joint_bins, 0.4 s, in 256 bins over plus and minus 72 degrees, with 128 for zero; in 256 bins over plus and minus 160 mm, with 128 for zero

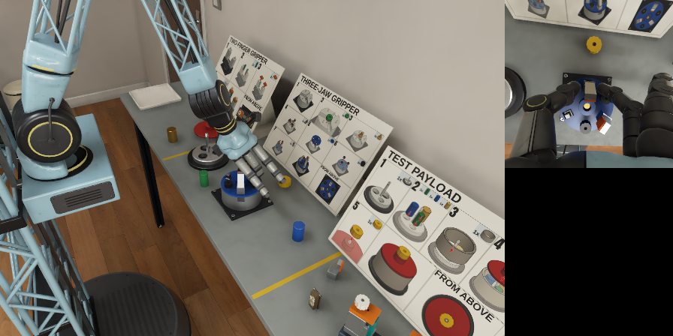R joints -5 20 -24 142 107 15 -37, 553 -120 107, 42 0 -91, 10 -99 5, 28, tips 0 -27 175, 30 115 166, 0 25 178, -30 118 163. Torso joints 537. Camera 153 -910 784, 36 71 -61, 89 -45 0

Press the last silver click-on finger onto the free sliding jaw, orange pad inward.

128 127 128 128 127 128 129 48 128 128 128 128 131 125 128 128 128 128 132 124 128
